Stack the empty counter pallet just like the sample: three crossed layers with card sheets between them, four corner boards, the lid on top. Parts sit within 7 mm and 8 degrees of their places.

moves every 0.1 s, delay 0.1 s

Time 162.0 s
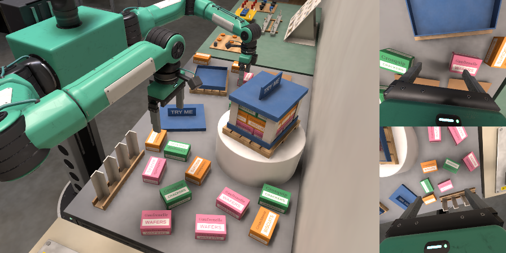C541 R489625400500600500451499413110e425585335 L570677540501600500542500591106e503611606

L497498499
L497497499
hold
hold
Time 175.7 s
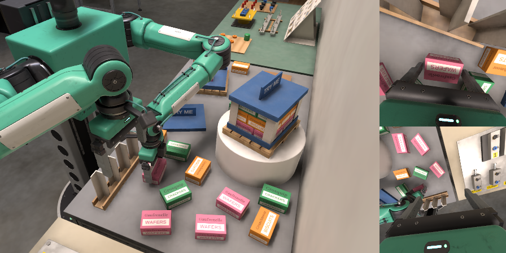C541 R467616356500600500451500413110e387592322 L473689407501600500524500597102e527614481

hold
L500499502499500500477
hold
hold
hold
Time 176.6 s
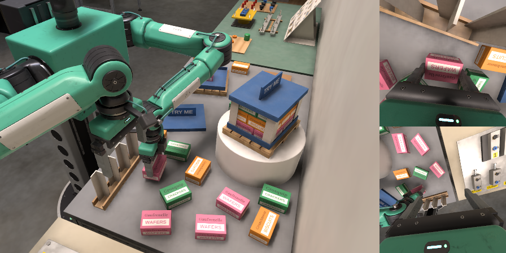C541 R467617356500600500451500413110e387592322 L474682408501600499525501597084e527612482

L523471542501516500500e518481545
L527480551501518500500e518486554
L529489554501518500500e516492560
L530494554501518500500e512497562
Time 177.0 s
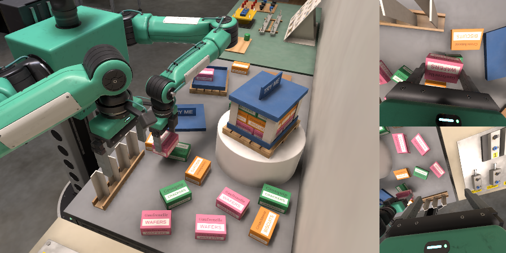C541 R468616356500600500451500413110e387591322 L484671426501600499547501588084e534604501

L529495555501518500500e508498565
L528496556500518500500e503499568
L527497557500518500500e498502570
L525497558501518500500e493502571
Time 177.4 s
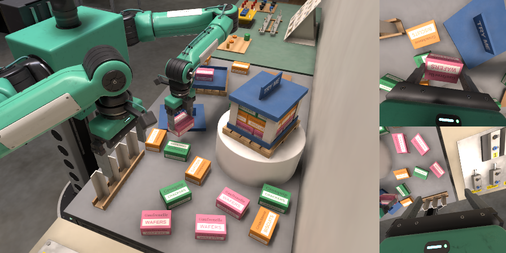C541 R467616356500600500451500413110e387592322 L497669450501600499569501572084e538603530

L523497559501519500500e487503572
L521497559501519500500e481502572
L519497560501518499500
L517497560501518499500
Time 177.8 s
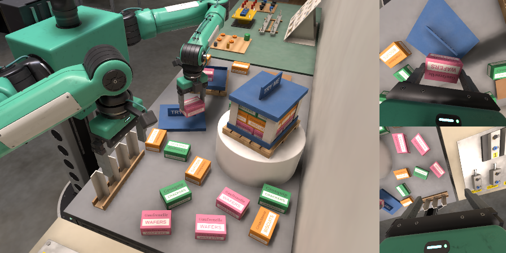C541 R468616356500600500451500413110e387592322 L508668475501600499587500550084e533604562

L516496560501518500500
L514496561501518500500
L511497561500518500500
L509497562500518500500
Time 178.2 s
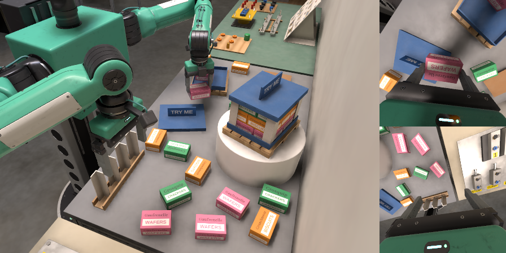C541 R468616357500600500451500413110e387592322 L515667501501600499597500524084e516607592

L509497560501517500500
L509498556501517500500
L508499550501515500500
L506499543501512499500e458510522
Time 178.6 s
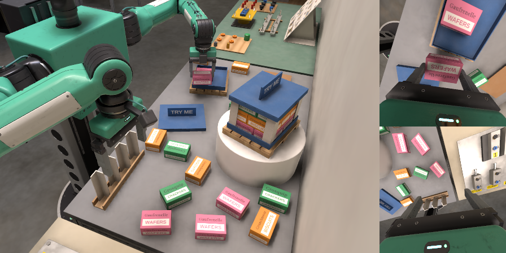C541 R468616357500600499451500413110e387592322 L519666526500600498600500499084e491612614

L505500534501510499500e467510515
L504502526501508500500
L502503517
L500504507500501500500
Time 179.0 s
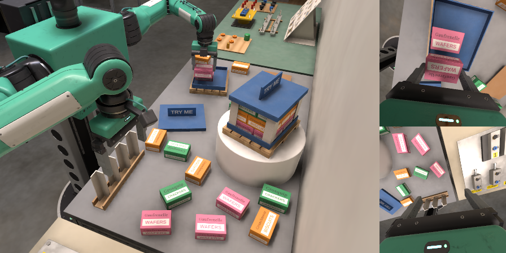C541 R468616357500600499451499413110e387592322 L522667540501600499599499485084e476616622

L499503501
hold
hold
hold
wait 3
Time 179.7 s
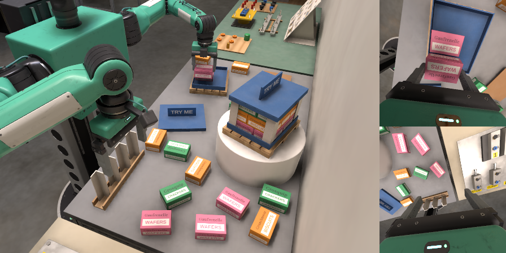C541 R468616357500600499451499413110e387592322 L522668541501600499599499485084e474616622

hold
L498499499
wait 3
L498500498
L498501497500500501500
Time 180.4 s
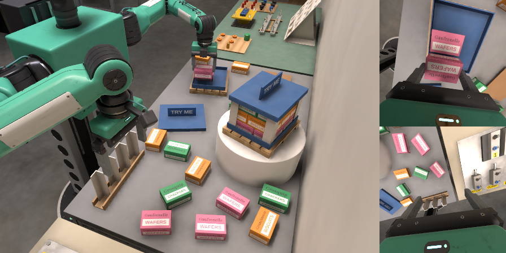C541 R468616357500600499451499413110e387592322 L521668541501600499599499485084e474616622

L498503498
L499506499
L499515500
L499523501
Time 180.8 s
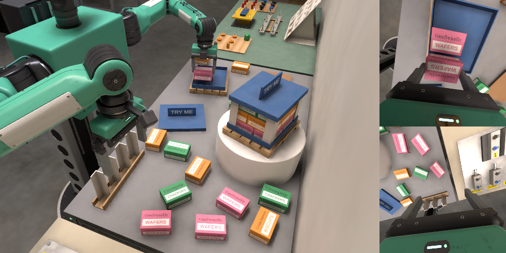C541 R468616357500600499451499413110e387592322 L521671540500600499599500485084e475616622

L499522501
L499515502
L499513502
L499512501
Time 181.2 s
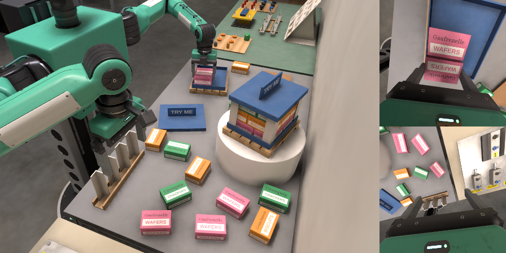C541 R467616357500600499451500413110e387592322 L521678541500600498599499484085e475615622

hold
hold
L498505499
hold
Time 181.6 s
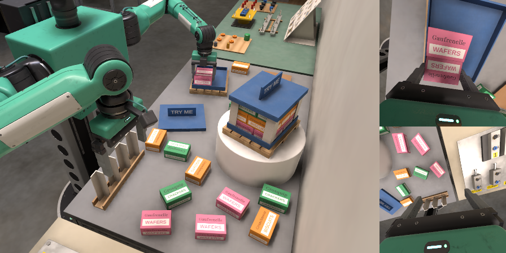C541 R468616357500600499451499413110e387592322 L521679541500600499599500485084e474615622

L499499500500500500500
R499499500
hold
hold
hold
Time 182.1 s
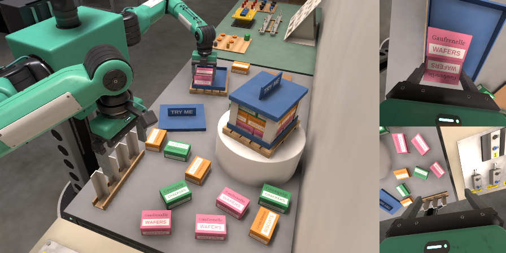C541 R468616356500600499451499413110e387592322 L522679541500600499599500485084e474615622

L499499500
hold
hold
R499499500500500500496 L499499500500500500519
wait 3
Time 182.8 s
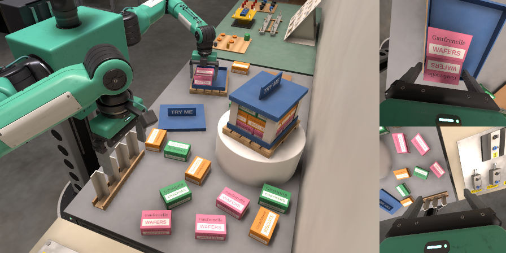C541 R468616357500600499451499413106e387592322 L521679541500600499599500485103e474615622

hold
R503499500500501500500 L500492502501500500500
R510498500500502500500e506489503 L503482503
R520509499500509500500e513489504 L513476511
R530526499500517499500e521500503 L527475522501500500500
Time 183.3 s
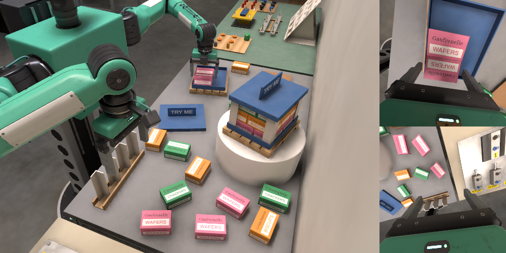C541 R470616356500600500449499414106e389590322 L522676542500600499599500485103e474615622

R536540499500523499500e528509503 L537479529
R538545499500525500500e530513503 L541484532
R538546498500525499500e530513504 L540487531
R537546498500526499500e531512506 L535490528501500499500
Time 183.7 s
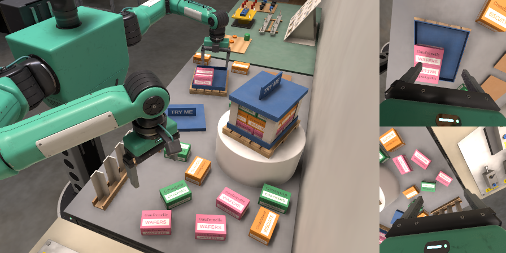C541 R485631356499600499425499434106e400592324 L537667553500600500599500485103e474616622

R537546499500526499500 L529491524
R538546499500525499500e534524508 L524492520
R536546498500525499500 L516495513
R533543498500524499500
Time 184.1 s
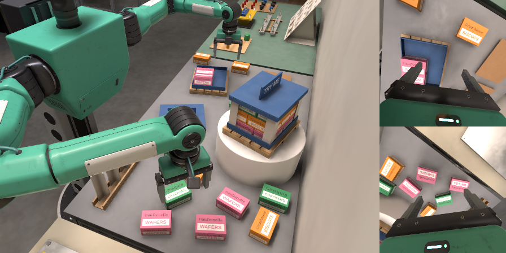C541 R502652355499600499406499467106e414599327 L551663564500600501599500485103e477615621

R528538498500520499500
R523533499500517499500 L498498500
R518526499500513499500
R512521499500509499500
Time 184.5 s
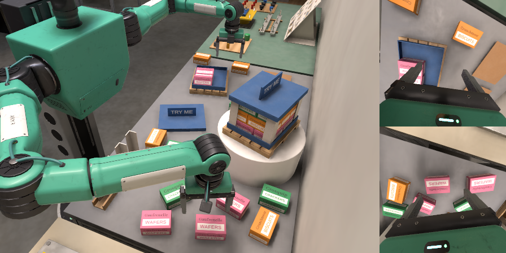C541 R515669354499600500400499498106e425607331 L553663565500600501599500485103e478615621

R506515500500505499500
R501508500500502499500
R499503500
hold
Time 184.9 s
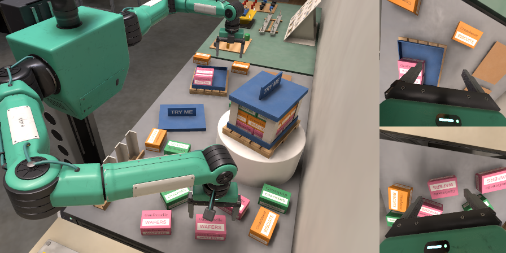C541 R519676354500600500400500507106e429611333 L553663565501600501599500485103e478615621

hold
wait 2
R498499498
R498499497
hold
